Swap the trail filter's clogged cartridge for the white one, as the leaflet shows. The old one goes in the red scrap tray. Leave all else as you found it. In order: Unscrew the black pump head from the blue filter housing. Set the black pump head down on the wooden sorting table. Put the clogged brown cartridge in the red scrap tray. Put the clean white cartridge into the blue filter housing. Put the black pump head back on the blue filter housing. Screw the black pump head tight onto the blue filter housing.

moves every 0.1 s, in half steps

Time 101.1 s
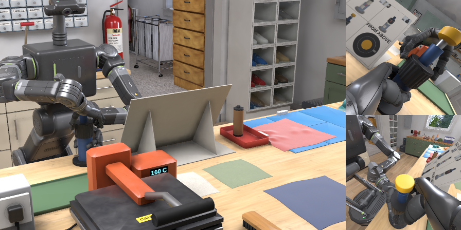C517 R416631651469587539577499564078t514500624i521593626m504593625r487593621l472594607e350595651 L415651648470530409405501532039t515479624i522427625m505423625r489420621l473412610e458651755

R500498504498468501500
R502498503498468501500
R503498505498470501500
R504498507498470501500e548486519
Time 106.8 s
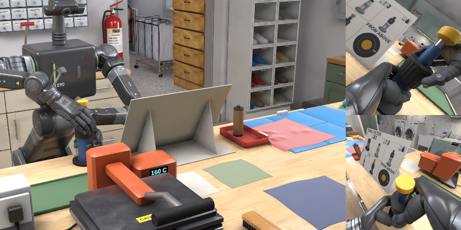C517 R416632651526587542584501446078t515500624i521593625m503594625r487593621l472594607e305581654 L415651648470529409405502532038t516479624i522427625m505424625r488420621l473412610e458652755

R504498500500426500500e540578477
R507498500499420498500e565572477
R508500502499406498500
R511496503501390497500
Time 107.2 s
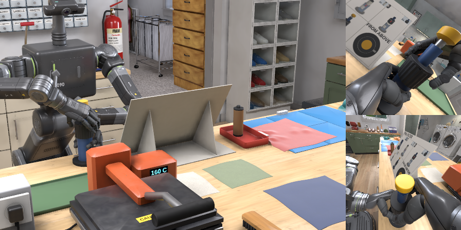C517 R416632651499587549600501501078t515500624i521593625m503593625r487593621l472594607e317595650 L415651648470530409405502532038t516479624i522427625m505424625r488420621l473412610e458652755

R510498506502380499500 Lt501467489m499511498r501507499
R511498507500382500500 L499508503
R508496509500406500500e647486520
R504496507498436501500e600480521
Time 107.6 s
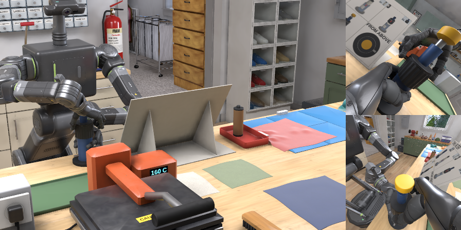C517 R417632651468587538576499565078t515500624i521593625m503593625r487593621l472594607e348597651 L415651648470529409405502532038t516479624i522427625m504424625r488420621l473412610e458652755

R499494503497460502500e564484519
R499496503498468501500
R502498503498470501500
R503500505498470501500 L500508504
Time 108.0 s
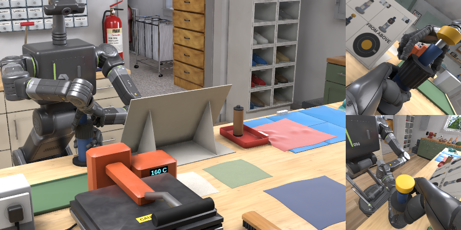C517 R416632651461587531561500579078t515500624i521593625m503593625r487593621l472594607e359595654 L415651648470529409405502532038t516479624i522427625m504424625r488420621l473412610e458651755

R503500505498468501500e551480521
R501498506500470500500e545460523
R500496504498482501500
hold
